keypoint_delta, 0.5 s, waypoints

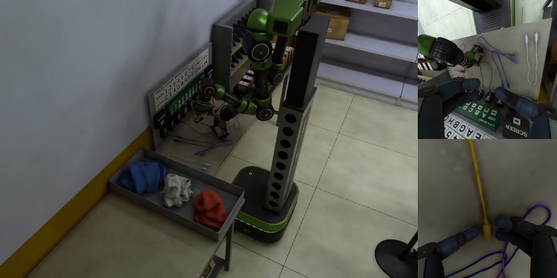R 75 1486 1676, -5 99 -12, 74 -4 -67, 22, tips 0 -20 129, 12 19 131, -12 19 131. L -13 1176 1496, 13 88 46, -63 43 -64, 22, tips 0 20 129, 12 -19 131, -12 -19 130. Base. Camera 1490, 1 67 74, 100 -1 0

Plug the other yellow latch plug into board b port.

R501508500504500494492500506t500504500i500495500m500495500 L500500500498502497503498503t500500500i500499500m500500500 B500500500
